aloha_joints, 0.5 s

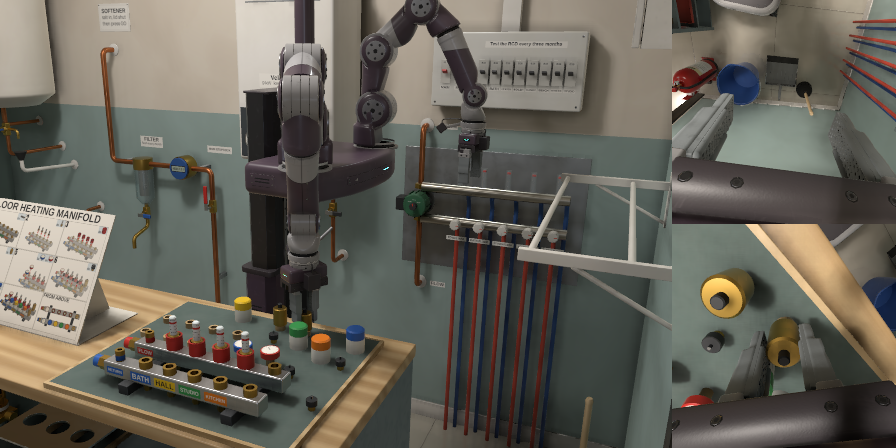R joints 59 35 63 104 0 -23 -31, 149 -337 918, 0 0 -100, 46 89 0, 31. L joints 15 1 33 120 0 27 -15, 323 257 1153, 0 0 -100, 0 100 0, 94. Torso joints 909. Base. Camera 847 -1416 1505, -48 83 -28, 87 50 0
[0.257, 0.019, 0.570, 2.091, 0.001, 0.463, -0.258, 1.00, 1.030, 0.617, 1.098, 1.823, -0.001, -0.401, -0.549, 0.32, 0.909, 0.000, 0.000, 0.000]

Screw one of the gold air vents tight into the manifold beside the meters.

[0.256, 0.018, 0.570, 2.091, 0.001, 0.464, -0.257, 1.00, 1.041, 0.442, 1.013, 1.974, -0.005, -0.290, -0.626, 0.00, 0.909, 0.000, 0.000, 0.000]
